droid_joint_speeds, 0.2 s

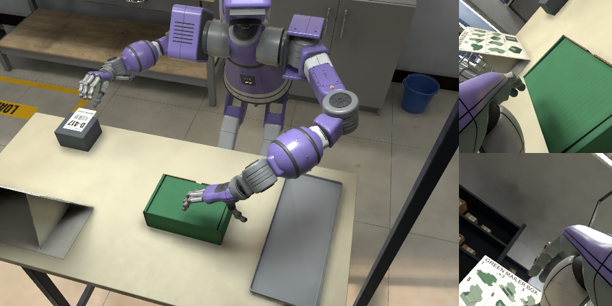R joints -25 23 58 114 -12 39 70, 300 -493 983, 92 3 -38, 38 4 92, 39, tips 15 20 124, 21 74 125, 4 74 125, -12 74 122. L joints 123 32 -103 74 129 -49 -69, 605 49 930, 20 -7 -98, 4 100 -6, 96, tips 15 36 107, 21 -130 107, 4 -130 108, -12 -131 105. Torso joints 389. Base. Camera 1225 287 1916, -64 -20 -74, -28 96 -2

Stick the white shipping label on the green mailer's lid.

[-0.12, -0.12, 0.19, -0.05, 0.10, 0.11, 0.07, 0.59, 0.000, 0.000, 0.000, 0.000, 0.000, 0.000, 0.000, 0.000, 0.000, 0.000, 0.000, 0.000, 0.00, 0.00, 0.00, 0.00, 0.00, 0.00, 0.00, 0.00, 0.000, 0.000, 0.000, 0.000, 0.000, 0.000, 0.000, 0.000, 0.000, 0.000, 0.000, 0.000, 0.000, 0.000, 0.000, 0.00]
